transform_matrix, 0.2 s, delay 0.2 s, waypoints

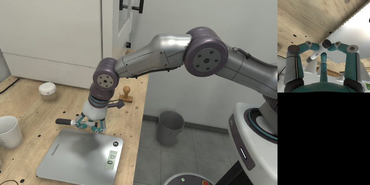R 612 41 48, 28 2 -96, -14 99 -2, 20, tips 0 -18 110, 14 8 110, -14 8 109. Camera 454 388 509, 3 -78 -63, -99 -13 12
matrix: -0.951 -0.142 0.275 0.612 -0.143 0.990 0.019 0.041 -0.275 -0.021 -0.961 0.048; gripper: 0.020; thumb: 0.000 -0.018 0.110; index: 0.014 0.008 0.110; middle: -0.014 0.008 0.109

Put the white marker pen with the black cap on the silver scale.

matrix: -0.933 -0.235 0.271 0.593 -0.232 0.972 0.044 0.093 -0.274 -0.022 -0.962 0.043; gripper: 0.005; thumb: 0.000 -0.013 0.107; index: 0.011 0.005 0.108; middle: -0.011 0.005 0.107
